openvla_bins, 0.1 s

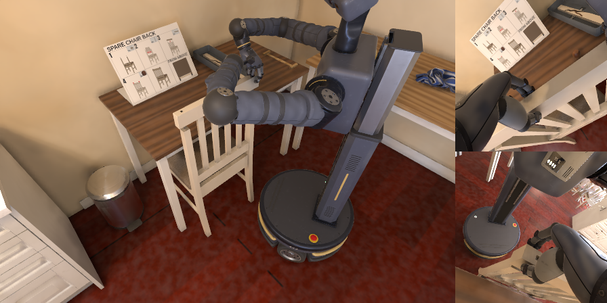R 119 -333 1237, 0 66 75, 63 58 -52, 24, tips 15 26 124, 24 64 125, 7 65 125, -10 43 56, -22 42 51. L -33 -238 1151, 1 66 75, 62 58 -52, 24, tips 16 -27 124, 25 -66 125, 7 -65 125, -10 -43 56, -22 -42 51. Base. Camera 1641, -2 -67 -74

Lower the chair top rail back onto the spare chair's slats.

128 130 129 128 128 128 25 128 128 128 128 128 128 128 128 128 128 128 128 128 128 128 128 129 129 128 128 128 24 128 128 128 128 128 128 128 128 128 128 128 128 128 128 128 128 128 128
